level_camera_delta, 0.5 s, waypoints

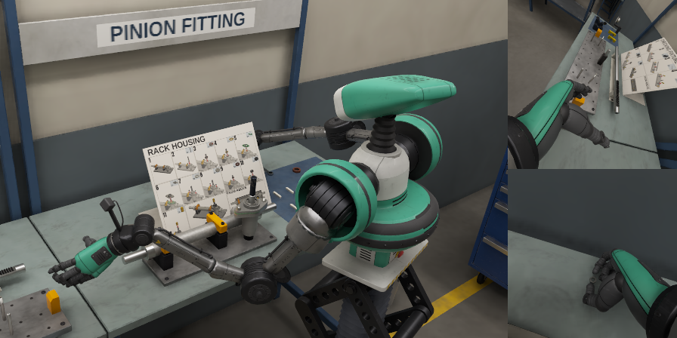R -58 1092 1889, -36 90 -25, -56 0 83, 12, tips 17 28 107, 18 65 107, 7 44 74, -10 40 66, -22 39 60. L -390 928 1140, -67 48 57, 49 -30 82, 96, tips 15 12 123, 21 -106 124, 4 -106 125, -13 -107 122, -28 -104 102. Base. Camera 1091, 4 49 87, 100 -8 0

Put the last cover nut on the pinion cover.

R500500500500500500490t500505499i501491500m500500500r500501500l500500500 L500500500i500500500m500500500 B500500500
